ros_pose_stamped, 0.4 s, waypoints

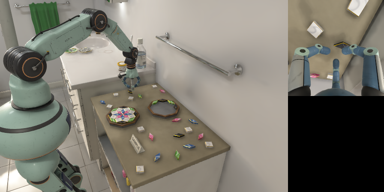R 548 274 41, 1 -1 -100, 30 95 -1, 33, tips 0 -25 133, 21 12 133, -21 12 133. Base. Camera 73 -918 732, 37 78 -51, 90 -43 -1
pose: {position: {x: 0.5482, y: 0.2741, z: 0.0409}, orientation: {x: 0.151, y: 0.989, z: -0.006, w: 0.004}}
gripper: {position: 0.0328}
thumb: {thumb_x: 0.0000, thumb_y: -0.0245, thumb_z: 0.1328}
index: {index_x: 0.0213, index_y: 0.0124, index_z: 0.1328}
middle: {middle_x: -0.0208, middle_y: 0.0122, middle_z: 0.1327}
base: {forward: 0.0000, left: 0.0000, turn_left: 0.000}

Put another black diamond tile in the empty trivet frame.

pose: {position: {x: 0.5372, y: 0.2936, z: 0.0207}, orientation: {x: 0.164, y: 0.986, z: -0.003, w: -0.001}}
gripper: {position: 0.0325}
thumb: {thumb_x: 0.0000, thumb_y: -0.0242, thumb_z: 0.1323}
index: {index_x: 0.0213, index_y: 0.0123, index_z: 0.1329}
middle: {middle_x: -0.0207, middle_y: 0.0119, middle_z: 0.1327}
base: {forward: 0.0001, left: 0.0004, turn_left: 0.000}
